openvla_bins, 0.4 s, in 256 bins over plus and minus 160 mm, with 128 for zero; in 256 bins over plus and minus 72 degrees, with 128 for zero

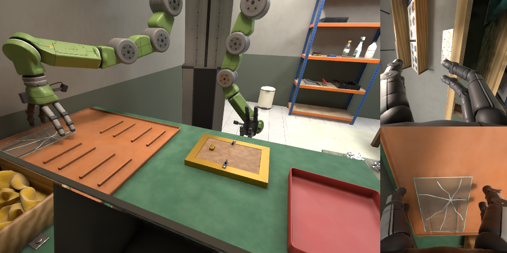R -493 0 645, -3 89 45, 91 20 -36, 126, tips 18 -80 143, 18 83 142, -18 83 142, -18 -82 142. L 244 6 787, -47 4 -88, -20 97 15, 73, tips 18 4 145, 18 -85 142, -18 -90 139, -18 2 145. Base. Camera 340, 2 -90 -45

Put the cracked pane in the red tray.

129 137 135 128 128 128 255 128 127 128 128 128 128 128 128 128 128 128 128 128 128 128 128 128 128 148 128 128 128 128 128 128 128 128 128 128 128 128 128 128 128
